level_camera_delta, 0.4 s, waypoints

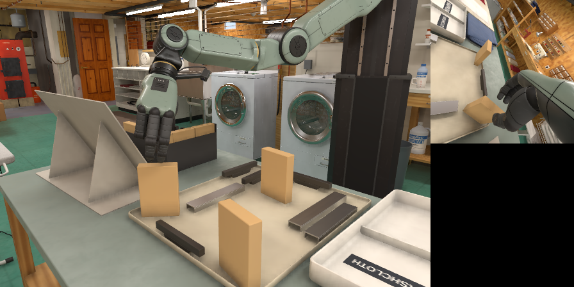R -131 208 667, -21 98 -1, 4 0 -100, 35, tips 20 29 149, 31 83 150, 8 84 150, -14 48 80. Base. Camera 370, 0 28 96, 100 2 0

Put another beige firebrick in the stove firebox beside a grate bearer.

R499541497499498500501t500500500i500500500r500500500 B500500500
